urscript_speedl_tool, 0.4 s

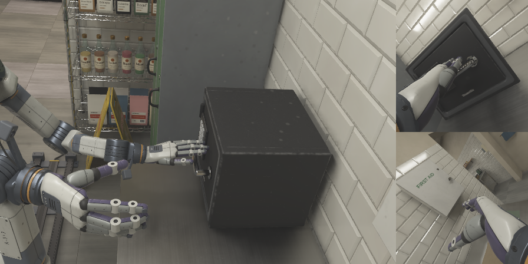R -60 470 485, 93 -1 38, 38 -3 -92, 96, tips 15 -12 123, 21 106 124, 4 106 125, -13 107 122, -28 104 102. L 49 856 975, 69 72 9, -71 70 -9, 29, tips 56 -104 74, 27 -145 95, 4 -150 105, -18 -145 97, -39 -121 88. Base. Camera 963, 6 58 81, 99 -11 0

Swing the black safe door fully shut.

speedl(in_tool([0.000, 0.000, 0.000, 0.00, 0.00, 0.00]), a=5) # right
rq_move(0) # right
set_thumb([0.000, 0.000, 0.000]) # right
set_index([0.000, 0.000, 0.000]) # right
set_middle([0.000, 0.000, 0.000]) # right
set_ring([0.000, 0.000, 0.000]) # right
set_little([0.000, 0.000, 0.000]) # right
speedl(in_tool([-0.003, 0.015, -0.004, 0.00, 0.00, 0.00]), a=5) # left
rq_move(175) # left
set_thumb([0.000, 0.000, 0.000]) # left
set_index([0.000, 0.000, 0.000]) # left
set_middle([0.000, -0.004, -0.005]) # left
set_ring([0.000, 0.000, 0.000]) # left
set_little([0.000, 0.000, 0.000]) # left
set_base([0.000, 0.000, 0.000])
